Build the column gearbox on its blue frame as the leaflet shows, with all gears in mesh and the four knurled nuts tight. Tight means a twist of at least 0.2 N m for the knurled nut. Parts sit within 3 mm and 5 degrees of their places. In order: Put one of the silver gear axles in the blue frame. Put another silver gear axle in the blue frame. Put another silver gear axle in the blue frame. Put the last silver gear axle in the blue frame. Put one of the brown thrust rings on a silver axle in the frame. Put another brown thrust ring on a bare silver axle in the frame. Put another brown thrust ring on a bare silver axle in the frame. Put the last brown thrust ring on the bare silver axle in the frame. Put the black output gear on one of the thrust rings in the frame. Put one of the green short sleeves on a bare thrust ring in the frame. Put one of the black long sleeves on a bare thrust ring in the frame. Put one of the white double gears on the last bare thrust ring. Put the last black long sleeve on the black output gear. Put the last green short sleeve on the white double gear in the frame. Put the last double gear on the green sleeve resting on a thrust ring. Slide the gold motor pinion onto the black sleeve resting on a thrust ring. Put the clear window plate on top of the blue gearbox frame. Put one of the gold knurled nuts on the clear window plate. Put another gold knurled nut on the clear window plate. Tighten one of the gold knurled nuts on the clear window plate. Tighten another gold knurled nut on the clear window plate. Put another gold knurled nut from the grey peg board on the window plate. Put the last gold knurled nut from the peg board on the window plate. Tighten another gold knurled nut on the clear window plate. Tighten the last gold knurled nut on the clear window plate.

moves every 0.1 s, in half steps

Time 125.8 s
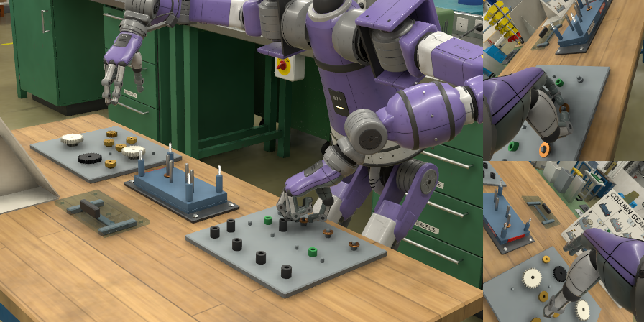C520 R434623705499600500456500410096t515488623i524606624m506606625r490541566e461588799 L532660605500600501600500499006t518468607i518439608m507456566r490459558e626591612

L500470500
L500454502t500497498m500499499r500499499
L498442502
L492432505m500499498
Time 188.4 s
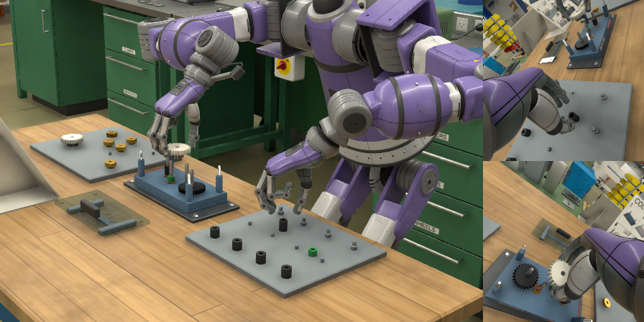C520 R468635644499600499418499443049t514513625i524577626m506577625r490542556e452595725 L522648600497600501599503490032t515477625i523431625m506429625r490460566e619593609

R502502500
R506502499500500498500
R510504501
R510504501
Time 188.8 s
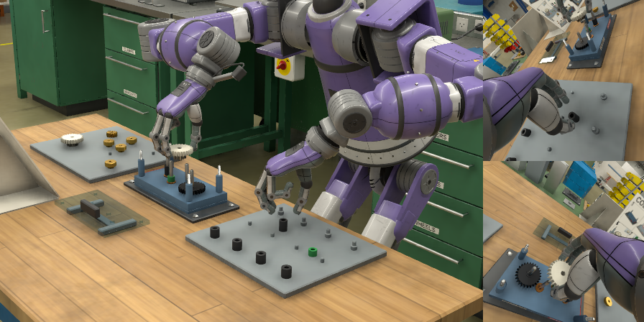C520 R469635644500600499418499443049t514513625i524577626m506577625r490542556e453595724 L522648600497600501599503490032t515477625i523431625m506429625r490460566e619593609

R508504499
R508504499
R508504499
R508504499
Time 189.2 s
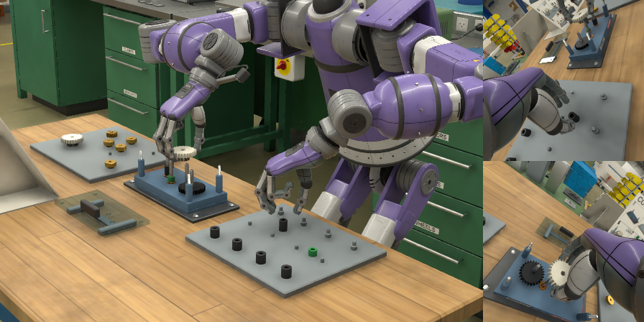C520 R471636644499600499418499443049t514513625i524577626m506577625r490542556e453596724 L522648600497600501599503490032t515477625i523431625m506429625r490460566e619593609

R508504499
R508506501
R506508501500500498500
R504508500
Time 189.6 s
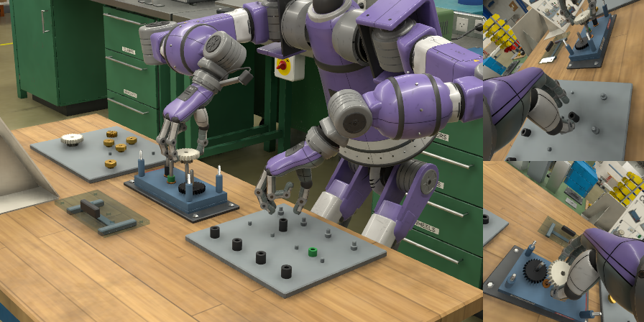C520 R473638644500600499418500443049t514513625i524577626m506577625r490542556e453597723 L522648600497600501599503490032t515477625i523431625m506429625r490460566e619593609

R502510500
R502512500
R500512500
R500510500
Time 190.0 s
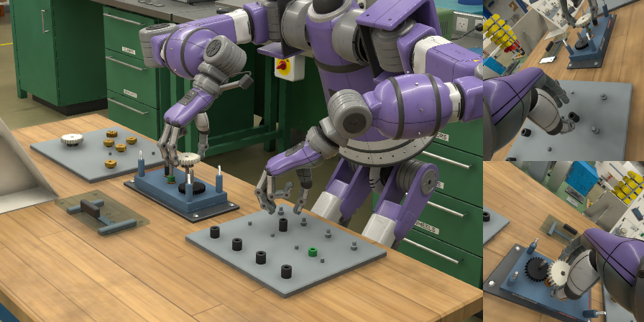C520 R473640644500600499418500443049t514513625i524577626m506577625r490542556e454598723 L522648600497600501599503490032t515477625i523431625m506429625r490460566e619593609

R498510500
R500510500
R500510500e500498500
R500510500
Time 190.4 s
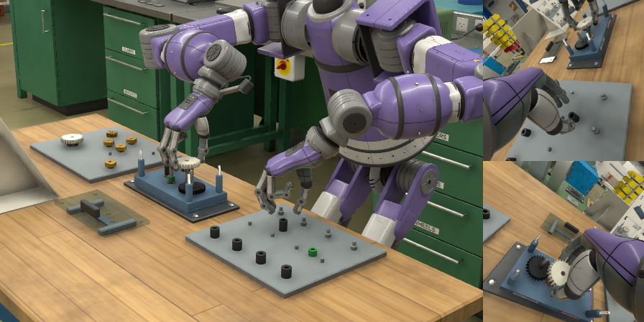C520 R473642644500600499418500443049t514513625i524577626m506577625r490542556e454599723 L522648600497600501599503490032t515477625i523431625m506429625r490460566e619593609

R500510500
R500512500 L500500500
R500512500
R500510500
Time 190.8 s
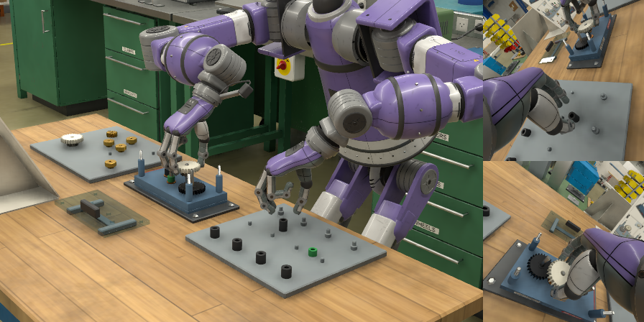C520 R473645644500600499418500443049t514513625i524577626m506577625r490542556e454600723 L522648599497600501599503490032t515477625i523431625m506429625r490460566e619593609

R500510500
R500510500
R500512500
R500510500
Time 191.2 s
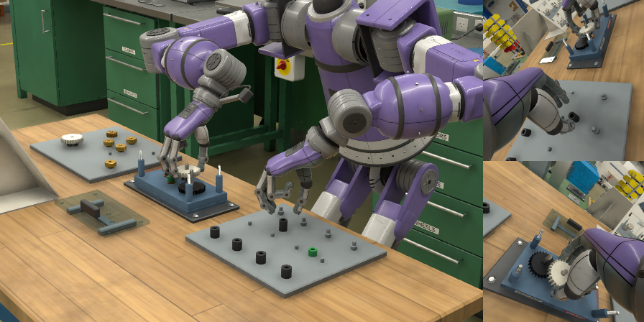C520 R473647644500600499418500443049t514513625i524577626m506577625r490542556e454602724 L522648599497600501599503490032t515477625i523431625m506429625r490460566e619593609

R500510500
R500510500
R500512500
R500510500
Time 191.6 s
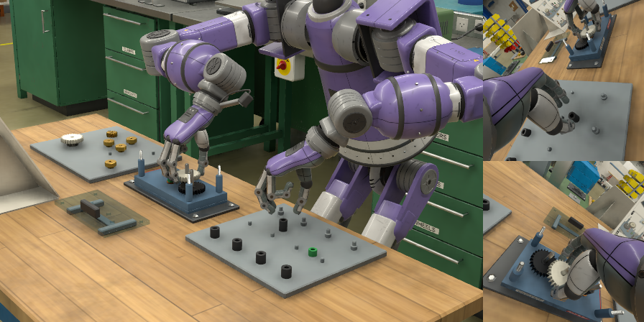C520 R473649644500600499418500443049t514513625i524577626m506577625r490542556e454603724 L522648599497600501599503490032t515477625i523431625m506429625r490460566e619593609

R500506500
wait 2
Rt501511499i499494499m500494499
Rt500504500i500498500m500498500
R500498500t500499500i500501500m500501500
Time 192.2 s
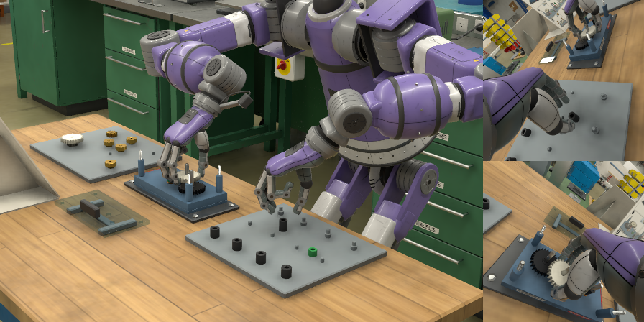C520 R473650644500600499418500443050t514513625i524577626m506577625r490542556e454603724 L522648599497600501599503490032t515477625i523431625m506429625r490460566e619593609

Rt500499500i500502500m500501500
R500498500t500498500i500502500m500502500
Rt500498500i500502500m500502500
Rt500495500i500506500m500506500r500499502
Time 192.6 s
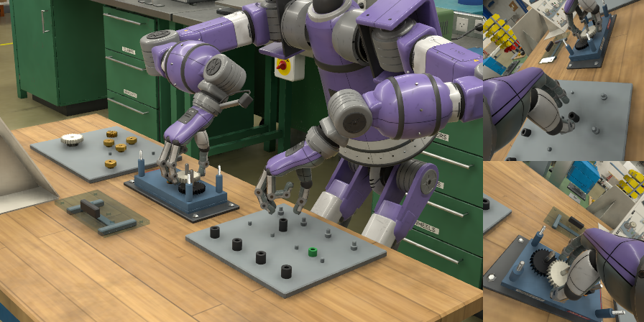C520 R473649644500600499418500443054t514511625i524579626m506580626r490542556e454603724 L522648599497600501599503490032t515477625i523431625m506429625r490460566e619593609

Rt500494500i500508500m500508500r500499505
Rt501496500r500497506
Rm501504500r500498506
R500490500r500499505 L500504500
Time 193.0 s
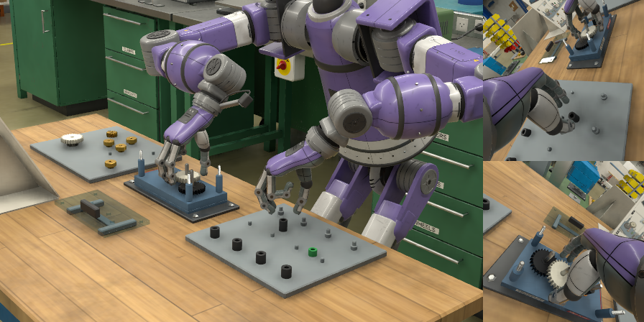C520 R473649644500600499418500443066t515506625i524587626m506587626r490540561e454603724 L522648599497600501599503490032t515477625i523431625m506429625r490460566e619593609

R500478500r500500504 L500510500498498500500
R500460500 L500520500
R500444502e496466496 L500528500t500497499i500501500m500501500
R491442511e491462507 L500526500t500493499i500505500m500505500
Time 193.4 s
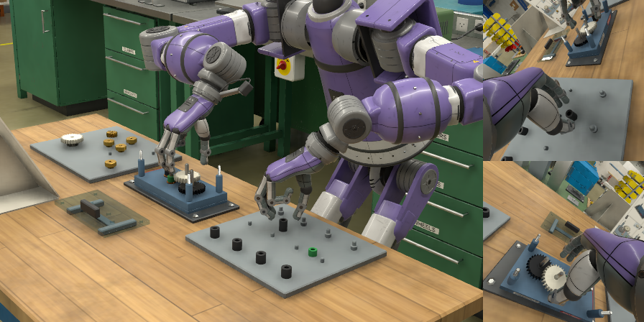C520 R473641644500600499418500443067t515505625i524587626m507588626r490540565e454599723 L522652599497600500600503491032t515477625i523431625m506430625r490460566e619594609

R475454525500498500500 L500520500t500494500
R455470545500496500500 L500510502i500505500m500505500
R435480564500496500500 Lt500497500i500505500m500505500
R426490575500494500500 L500500500t500496500i500505500m500505500
